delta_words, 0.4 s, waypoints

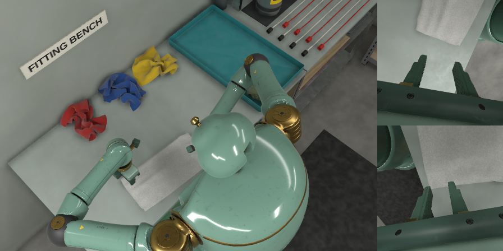R 83 1509 725, -2 100 2, -73 -2 69, 30. L -217 1358 554, 0 100 1, 73 1 -69, 48. Base. Camera 2330, 1 87 49, 100 -1 0

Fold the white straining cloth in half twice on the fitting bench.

R left 31 up 76 away 28 tipnear 1 tipright 1 open 12 L right 0 tipaway 0 B500500500
